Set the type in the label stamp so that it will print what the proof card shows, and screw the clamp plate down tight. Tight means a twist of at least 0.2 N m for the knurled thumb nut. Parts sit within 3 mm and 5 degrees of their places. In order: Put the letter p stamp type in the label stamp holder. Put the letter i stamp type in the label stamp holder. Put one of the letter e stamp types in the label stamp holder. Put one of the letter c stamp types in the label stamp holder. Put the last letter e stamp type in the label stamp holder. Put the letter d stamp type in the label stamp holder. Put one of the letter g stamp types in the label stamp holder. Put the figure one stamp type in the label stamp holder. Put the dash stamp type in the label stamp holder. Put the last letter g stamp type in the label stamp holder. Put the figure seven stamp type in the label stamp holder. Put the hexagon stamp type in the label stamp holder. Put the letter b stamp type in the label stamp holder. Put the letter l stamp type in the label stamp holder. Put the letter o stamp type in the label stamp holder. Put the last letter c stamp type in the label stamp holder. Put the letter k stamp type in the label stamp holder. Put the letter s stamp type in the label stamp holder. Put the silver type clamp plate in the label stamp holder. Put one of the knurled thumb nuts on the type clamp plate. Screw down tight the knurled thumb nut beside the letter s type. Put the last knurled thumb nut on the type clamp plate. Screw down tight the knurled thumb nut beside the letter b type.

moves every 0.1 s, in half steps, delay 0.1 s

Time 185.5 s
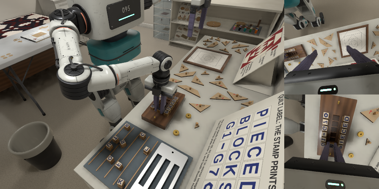C542 R519644381504600499584496445018e455565341 L572589482500600501563499578128e565544551

hold
hold
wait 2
R500490500
R500480500
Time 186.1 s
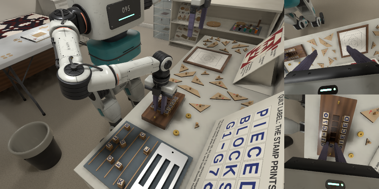C542 R519643381504600499584496446024e455564341 L572589482500600501563499578128e565544551

R500472500
R500468500
R498472496500494500500
R496478492500484500500
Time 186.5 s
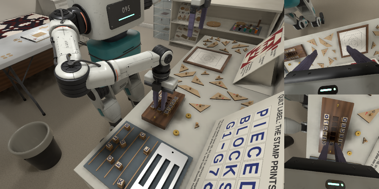C542 R519637381505600499584496446024e455562341 L572589482500600501563499578128e565544551

R496488485500474500500
R493498478500468500500
R491502471500466500500
R490500466500466500500
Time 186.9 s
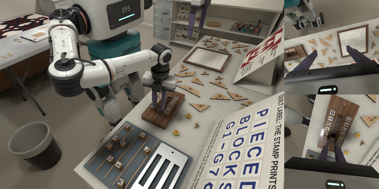C542 R518635377505600500593495465024e452560339 L572589482500600501563499578128e565544551

R487500459500466500500
R485500455499464502500
R486498451499464502500
R485498448500466500500
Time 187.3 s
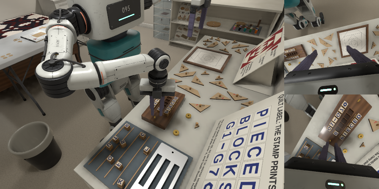C542 R515635368504600501600496492024e446559337 L572589482500600501563499578128e565544551

R482498449500466500500
R481500447500466500500
R481502447500466500500
R479502449500464500500
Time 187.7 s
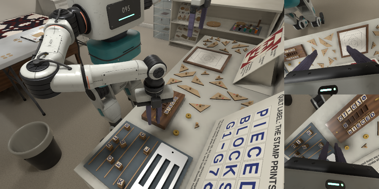C542 R511635357504600503598495518024e438558336 L572589482500600501563499578128e565544551

R482500449499464502500
R483500447499466502500
R484500450500466500500
R485500455500464500500
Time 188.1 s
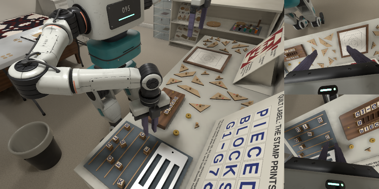C542 R506635345503600504590496544024e432557335 L572589482500600501563499578128e565544551

R487500459500464500500
R491500464498466499500
R492500470498466499500
R492502477499466502500
